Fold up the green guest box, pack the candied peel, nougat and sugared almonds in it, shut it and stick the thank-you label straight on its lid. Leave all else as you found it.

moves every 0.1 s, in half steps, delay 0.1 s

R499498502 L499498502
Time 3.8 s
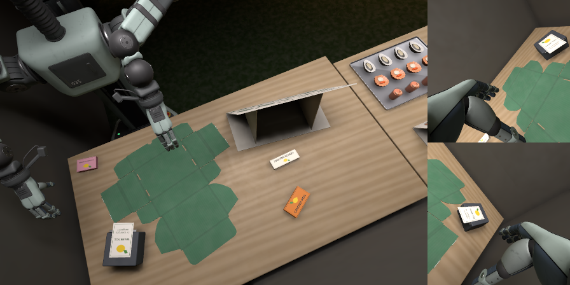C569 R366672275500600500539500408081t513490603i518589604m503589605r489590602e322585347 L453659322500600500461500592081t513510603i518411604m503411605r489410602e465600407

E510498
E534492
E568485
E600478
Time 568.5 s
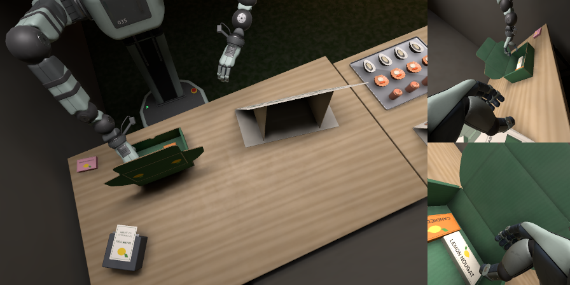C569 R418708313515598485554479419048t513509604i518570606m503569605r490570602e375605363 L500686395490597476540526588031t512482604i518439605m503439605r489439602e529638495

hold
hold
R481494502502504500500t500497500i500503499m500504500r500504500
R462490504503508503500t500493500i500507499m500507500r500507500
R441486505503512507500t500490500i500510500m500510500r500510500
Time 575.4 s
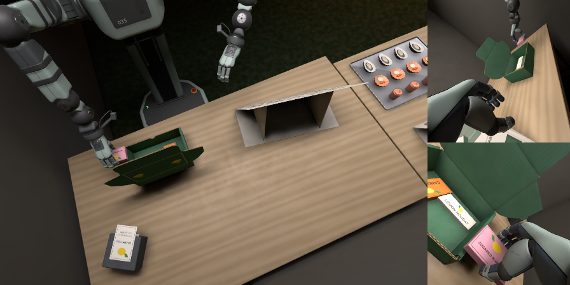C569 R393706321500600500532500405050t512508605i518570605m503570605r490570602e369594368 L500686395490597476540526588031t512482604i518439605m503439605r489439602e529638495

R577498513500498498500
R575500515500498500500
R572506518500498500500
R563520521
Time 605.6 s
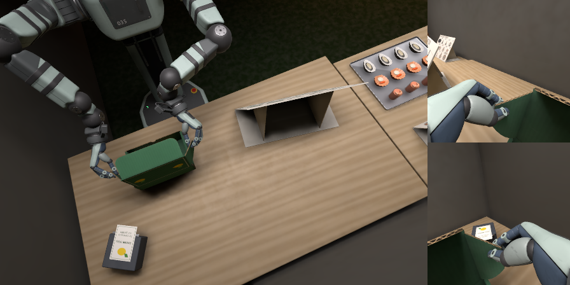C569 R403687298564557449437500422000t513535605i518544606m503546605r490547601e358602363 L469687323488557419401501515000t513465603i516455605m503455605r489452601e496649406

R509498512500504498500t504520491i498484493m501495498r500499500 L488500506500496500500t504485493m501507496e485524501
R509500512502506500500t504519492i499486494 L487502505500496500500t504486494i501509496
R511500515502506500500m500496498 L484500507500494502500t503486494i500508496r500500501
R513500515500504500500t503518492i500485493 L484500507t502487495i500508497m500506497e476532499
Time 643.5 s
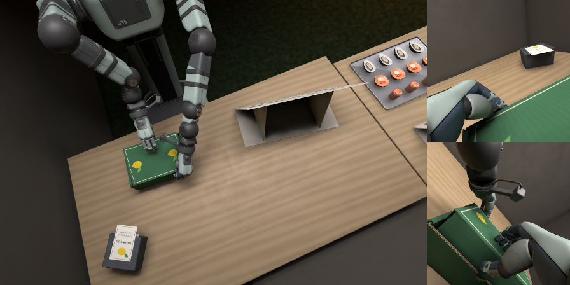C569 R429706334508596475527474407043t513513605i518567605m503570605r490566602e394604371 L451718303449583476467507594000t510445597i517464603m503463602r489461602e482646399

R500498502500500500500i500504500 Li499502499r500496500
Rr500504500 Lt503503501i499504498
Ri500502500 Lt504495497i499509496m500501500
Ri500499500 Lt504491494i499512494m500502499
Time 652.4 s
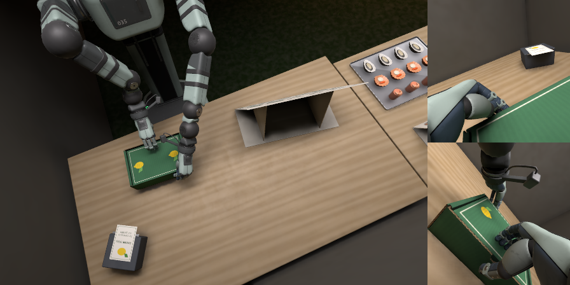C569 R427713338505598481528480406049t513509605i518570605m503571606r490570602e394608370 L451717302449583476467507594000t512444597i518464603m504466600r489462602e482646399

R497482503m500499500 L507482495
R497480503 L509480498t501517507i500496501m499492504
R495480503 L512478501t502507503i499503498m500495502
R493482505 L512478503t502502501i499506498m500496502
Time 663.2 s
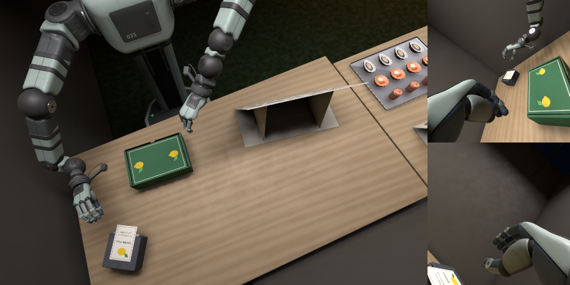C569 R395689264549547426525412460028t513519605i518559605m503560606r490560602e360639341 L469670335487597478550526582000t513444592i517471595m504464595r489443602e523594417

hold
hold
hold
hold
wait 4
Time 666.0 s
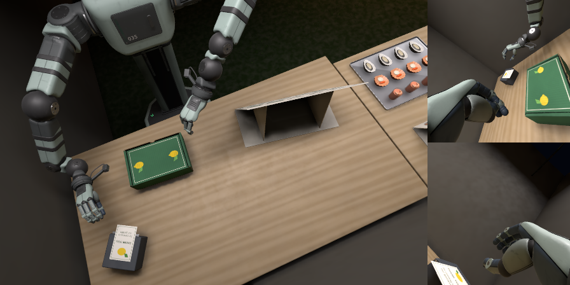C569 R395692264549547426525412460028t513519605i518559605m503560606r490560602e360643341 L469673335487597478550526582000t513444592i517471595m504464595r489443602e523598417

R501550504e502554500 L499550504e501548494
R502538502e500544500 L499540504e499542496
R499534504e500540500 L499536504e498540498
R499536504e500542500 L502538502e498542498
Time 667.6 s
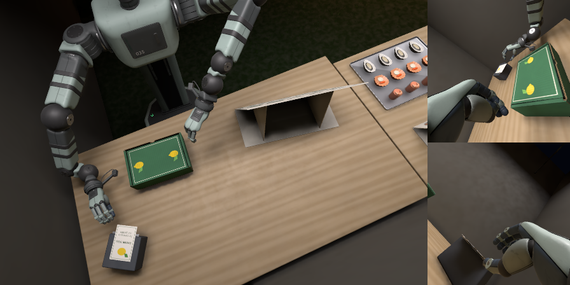C569 R395711264549547426525412460028t513519605i518559605m503560606r490560602e360661341 L469691335486597478550526582000t513444592i517471595m504464595r489443602e524615417

R511510496 Lt499536512i501468510m498477509r500492500
R512510494 Lt498540512i501469510m499476509r500489500
R512508494500502502500 Lt499541512i501464510m499474509r500488500
R512508494 Lt499543510i501466506m500481504r500488500
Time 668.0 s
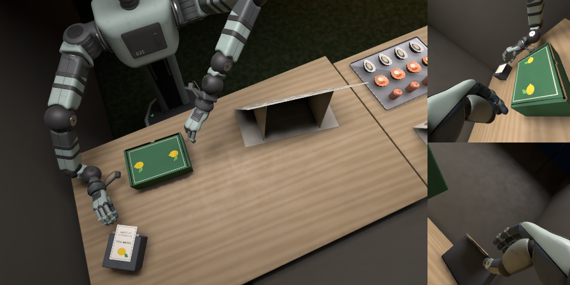C569 R397713263549547426525412460028t513519605i518559605m503560606r490560602e362663341 L469691335486597478550526582000t511450595i517462599m503451602r489439602e524615417

R512506492 Lt502527502i500478501m501481501r500489500
R510502492 Lt502519501i500484500m501482501r500489500
R506498493 Lt502513500i500489500m501486500r500491500
R502498498
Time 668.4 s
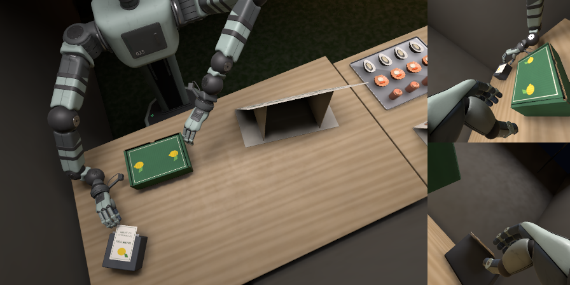C569 R400715261548547426525412460028t513519605i518559605m503560606r490560602e363665341 L469691335486597478550526582056t512495605i518426606m503427605r489425602e524615417

hold
hold
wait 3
R503496503 L502500502
hold
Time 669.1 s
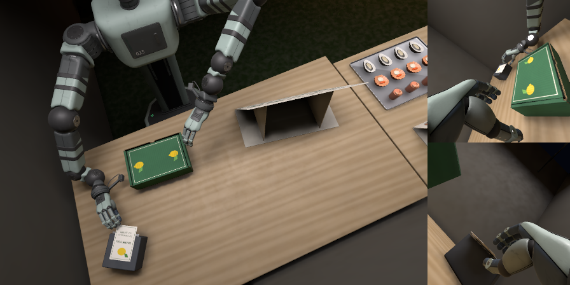C569 R400715260548547426525412460028t513519605i518559605m503560606r490560602e363665341 L469691335486597478550526582070t513502605i518420606m504419605r489419602e524615417

R501498504
L502498502
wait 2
R502496500
R505496497
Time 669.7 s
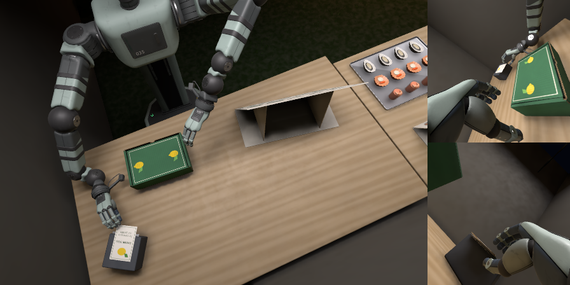C569 R400715260548547426525412460028t513519605i518559605m503560606r490560602e363665341 L470691335486597478550526582070t513502605i518420606m504419605r489419602e524615417

R508496494
R508496492
R509496490
R510496490
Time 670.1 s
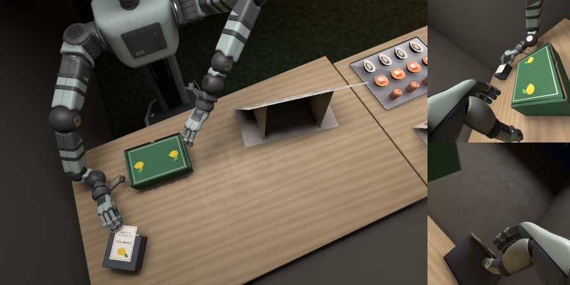C569 R401715258548547426525412460028t513519605i518559605m503560606r490560602e364665341 L470691335486597478550526582070t513502605i518420606m504419605r489419602e524615417

R510498490
R509496490
R506496491
R505498495
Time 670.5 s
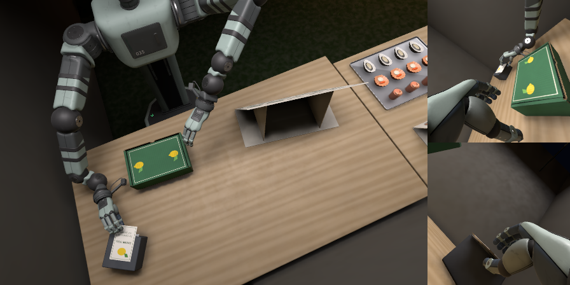C569 R403714256548547426525412460028t513519605i518559605m503560606r490560602e365666341 L470691335486597478550526582070t513502605i518420606m504419605r489419602e524615417

hold
R502498502
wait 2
Rt500504500i500498500m500496500r500496500
Rt500506500i500496500m500494500r500495500
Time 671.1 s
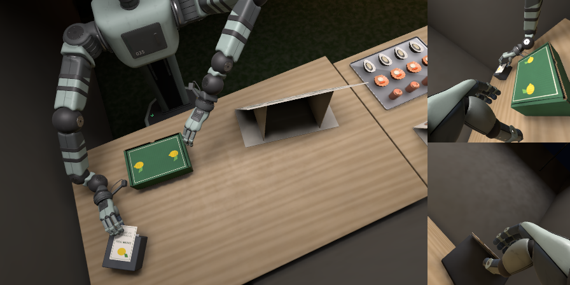C569 R404714254548547426525412460028t513519605i518559605m503560606r490560602e365667341 L470691335486597478550526582070t513502605i518420606m504419605r489419602e524615417

Rr500495500
Rt500505500i500496501m500494500r500494500
Rt500505500i500496500m500494500r500494500
Ri500495500m500494500r500494500
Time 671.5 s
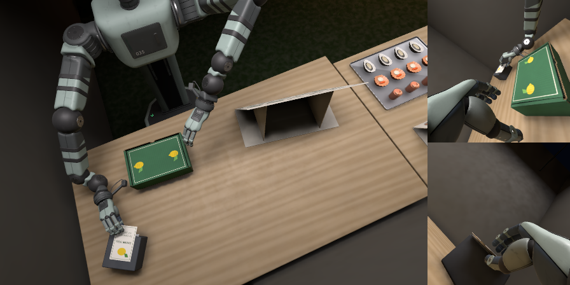C569 R404714254548547426525412460017t513525605i517556605m503554606r490554602e365667341 L470691335486597478550526582070t513502605i518420606m504419605r489419602e524615417

Rt500505500i500494500m500494500r500494500
Rt500505500i500495500m500494500r500494500
Rt500505500i500495500m500494500r500494500
Rt500500499i500494500r500495500
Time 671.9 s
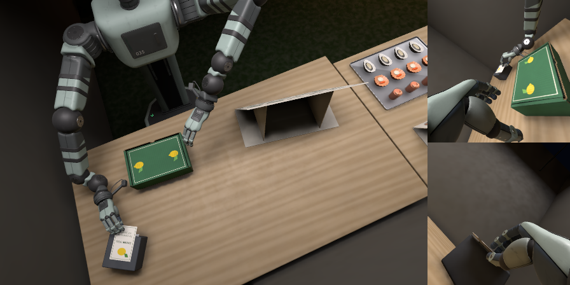C569 R404714254548547426525412460004t513531605i517549606m503546606r490546603e365667341 L470691335486597478550526582070t513502605i518420606m504419605r489419602e524615417

Rt500499500i500494500m500499499
Rt500503499i500497499m500497498r500497499
Rt500509498i500498498r500496499
Rt501513496i500497498m500497499
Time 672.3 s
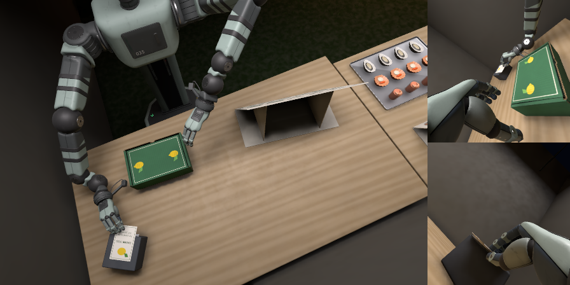C569 R404714254548547426525412460001t513530605i518544606m503544605r489542602e365667341 L470691335486597478550526582070t513502605i518420606m504419605r489419602e524615417

Rt501514496i500496498m500496499r500498499
Rr501497498
Rt501512496m501495498r501496498
Rt501511496
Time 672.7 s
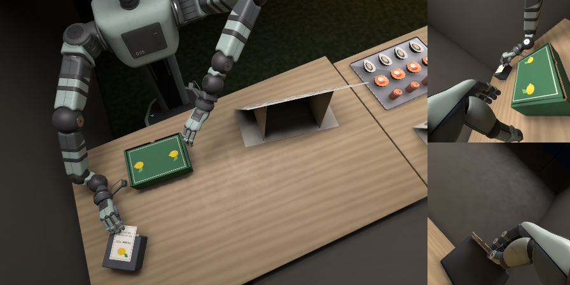C569 R404714255548547426525412460000t513533605i518544605m503544606r489542602e365667341 L470691335486597478550526582070t513502605i518420606m504419605r489419602e524615417

Rr501497499
R502496502
hold
R500494502
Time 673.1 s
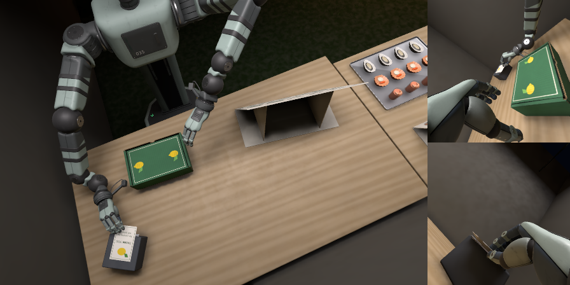C569 R404714254548547426525412460000t513533604i518544605m504544606r490542603e365667341 L470691335486597478550526582070t513502605i518420606m504419605r489419602e524615417

R500492502
R500488502
R500488502
R500488502
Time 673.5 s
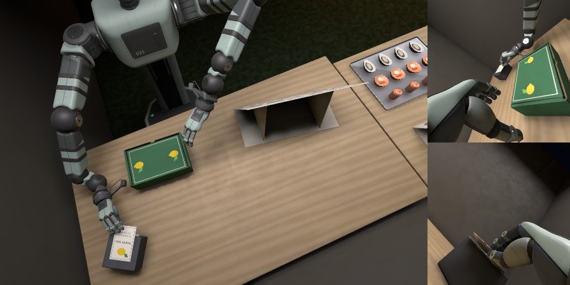C569 R404713254548547426525412460000t513533604i518544605m504544606r490541602e365665341 L470691335486597478550526582070t513502605i518420606m504419605r489419602e524615417

R500490502
R500490502
R500490500
R500488500
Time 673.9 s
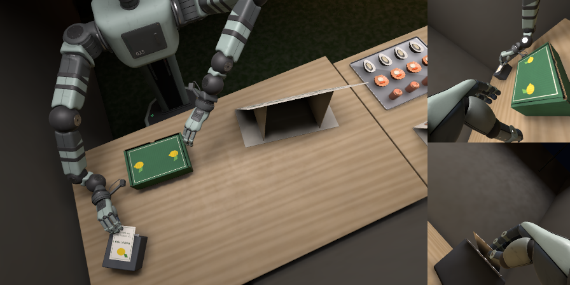C569 R404711254548547426525412460000t513534604i518544605m504543606r490541602e365663341 L470691335486597478550526582070t513502605i518420606m504419605r489419602e524615417

R500488502
R500490502
R500490500
R500490500
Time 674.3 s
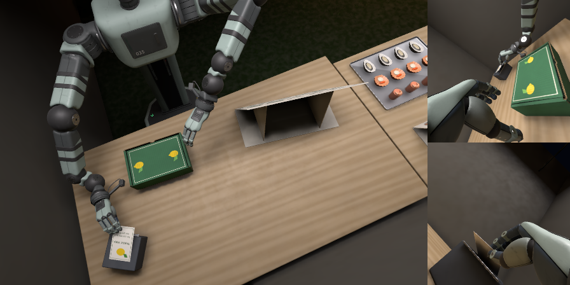C569 R404709254548547426525412460000t513534604i518544605m504543606r490540602e365662340 L470691335486597478550526582070t513502605i518420606m504419605r489419602e524615417

R500492502
R499494504
hold
hold
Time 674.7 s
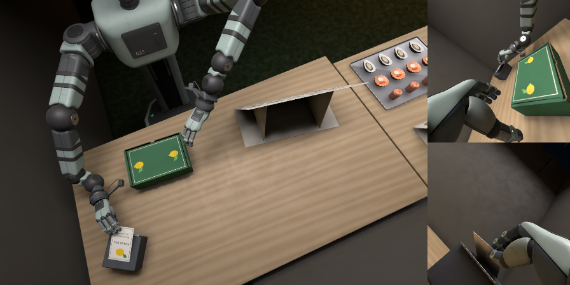C569 R404708254548547426525412460000t513534604i518544605m504542606r490540602e365661340 L470691335486597478550526582070t513502605i518420606m504419605r489419602e524615417

hold
R502492502
R500484500
R500476500
R500474502
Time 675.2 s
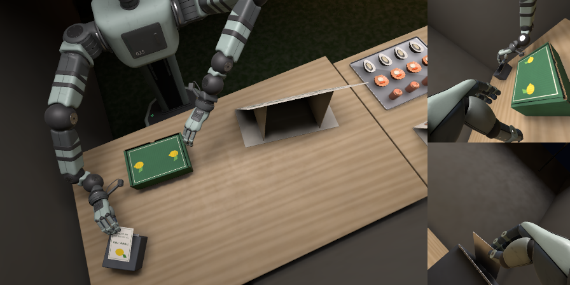C569 R404706253548547426525412460000t513534604i518544605m504542605r490540602e365659340 L470691335486597478550526582070t513502605i518420606m504419605r489419602e524615417

R499474506
R500474510
R501474515r500498499
R502474519
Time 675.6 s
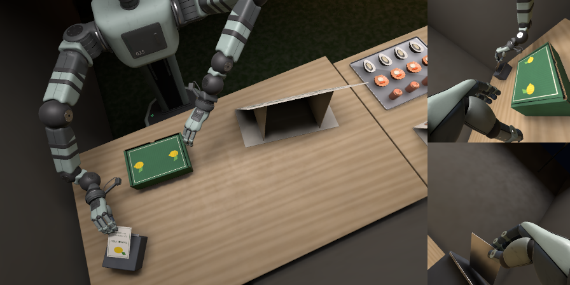C569 R404702254548547426525412460000t513535604i518544605m504542605r490540602e364654340 L470691335486597478550526582070t513502605i518420606m504419605r489419602e524615417

R503476523
R503478523
R503478523
R501478521
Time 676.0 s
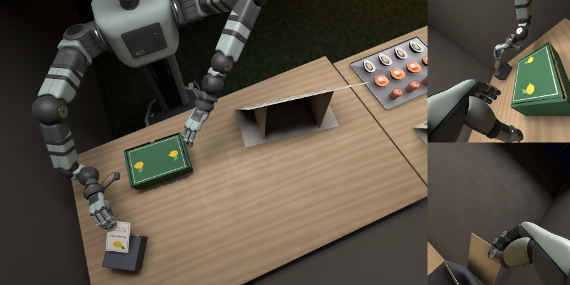C569 R404696258548547426525412460000t513535604i518544605m504542605r490539601e364648340 L470691335486597478550526582070t513502605i518420606m504419605r489419602e524615417

R502480519
R501486515
R500492510500498500500
hold
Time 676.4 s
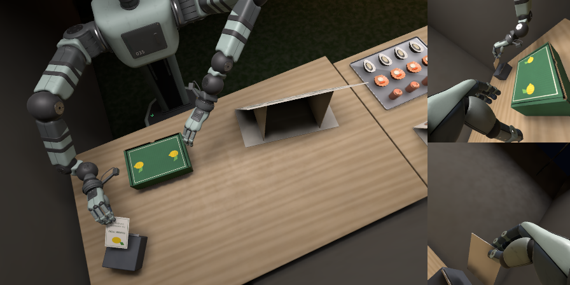C569 R404693261548547426525412460000t513535604i518544605m504542605r490539601e364643341 L470691335486597478550526582070t513502605i518420606m504419605r489419602e524615417

hold
hold
R503498515498498500500
R504496528498496498500
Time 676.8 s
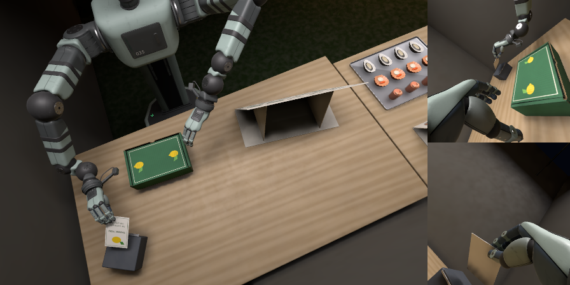C569 R404693262548547426526412460000t513535604i518544605m504542605r490539601e364643341 L470691335486597478550526582070t513502605i518420606m504419605r489419602e524615417

R505496542498492498500e489504502
R507496551498490498500e477506503
R506496555499490496500e467508503
R507496557497490495500e449512507 L500498502
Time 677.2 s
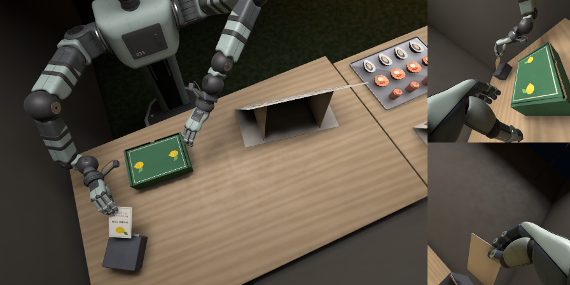C569 R406693271553546429526411463000t513535604i518544605m504542605r490539601e361643341 L470691335486597478550526582070t513502605i518420606m504419605r489419602e524616417

R508498557497490495500e436518512
R508498557497488495500e437520514
R508492555497488495500e445514514
R508494557498488498500e454514514
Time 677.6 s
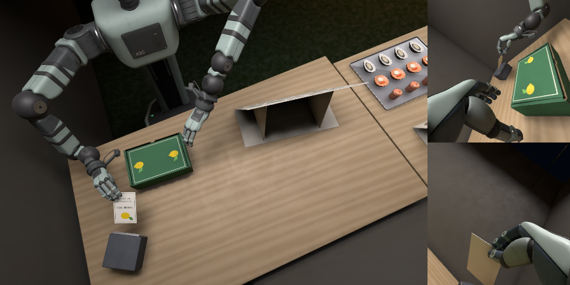C569 R407692282560543432526410466000t513535604i518544605m504542605r490539601e349645344 L470691335486597478550526582070t513502605i518420606m504419605r489419602e524615417

R508496555498488498500e460516515
R510498556497490495500e466520515
R512500554497490495500e471524512
R516502555497490495500e475522511
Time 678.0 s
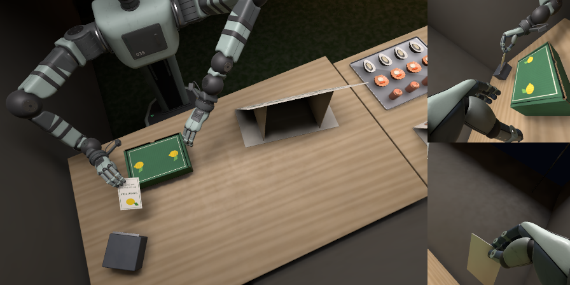C569 R410692294566540436526408469000t513535604i518544605m504542605r490539601e340649347 L470691335486597478550526582070t513502605i518420606m504419605r489419602e524616417

R514504556499490496500e479524510
R514510556498490498500e479526510
R514502555497490497500e483524511
R516508557499490496500e486528509
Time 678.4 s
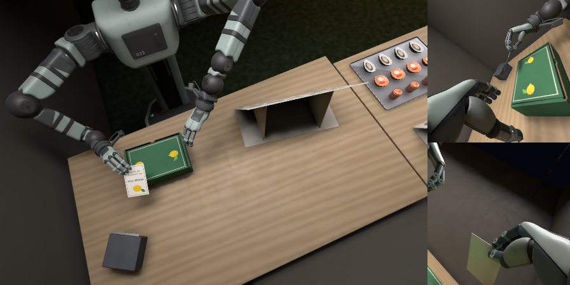C569 R413693305571538440526407472000t513535604i518544605m504542605r490539601e335653349 L470691335486597478550526582070t513502605i518420606m504419605r489419602e524616417

R516508557499490496500e488528509
R514506555497490497500e490526508
R514508555497490497500e492526506
R516508555499490496500e494526507
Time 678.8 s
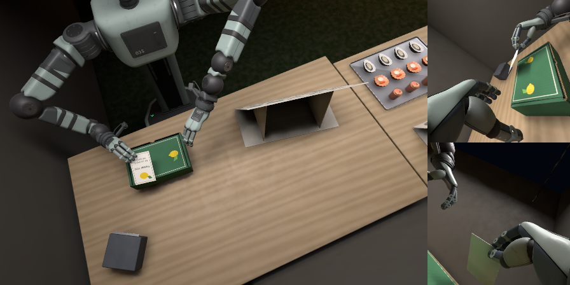C569 R416695317576535444525406476000t513535604i518544605m504542605r490539601e332659352 L470692335487597478550526582070t513502605i518420606m504419605r489419602e524615416

R512510548499490496500e494526507
R508518539498492498500
R505524524e499530506
R502522511
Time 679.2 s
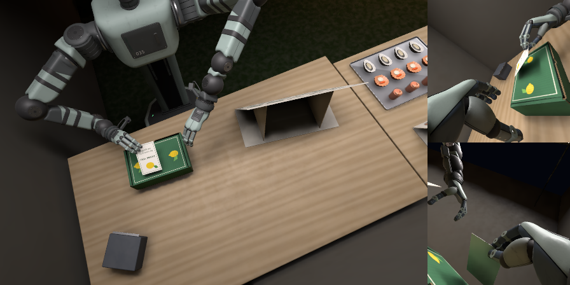C569 R418697326580533449524406478000t513535604i518544605m504542605r490539601e331665353 L470691335486597478550526582070t513502605i518420606m504419605r489419602e524616417

R499516504
hold
hold
hold
R500500500500498498500
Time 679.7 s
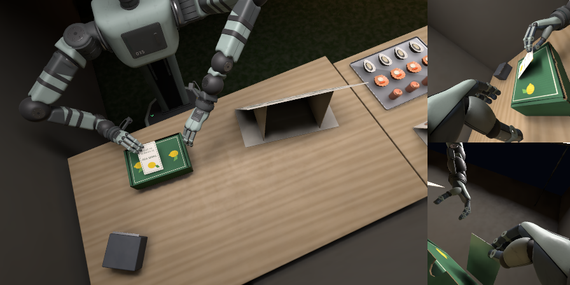C569 R418700327580533449525406478000t513535604i518544605m504542605r490539601e331668353 L470691335486597478550526582070t513502605i518420606m504419605r489419602e524615417

R499504496501496496500e495508505
R499506494501494496500
R498508500e497512505
R501508504
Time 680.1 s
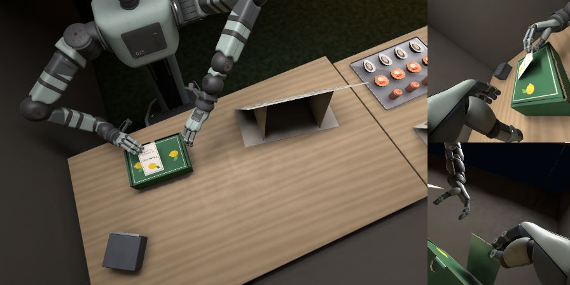C569 R418701325582531452523405478000t513535604i518544605m504542605r490539601e330670354 L470691335486597478550526582070t513502605i518420606m504419605r489419602e524615417

R499510506e497514505
R499510506
R499512506e499514506
R499510506
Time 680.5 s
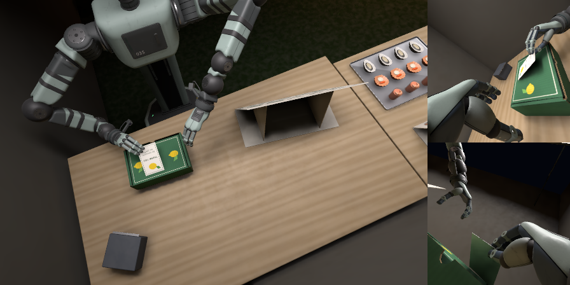C569 R418704326582531452523405478000t513535604i518544605m504542605r490539601e329672355 L470691335486597478550526582070t513502605i518420606m504419605r489419602e524616417

R499510504
R501510504e499512506
R501508504
R499508506
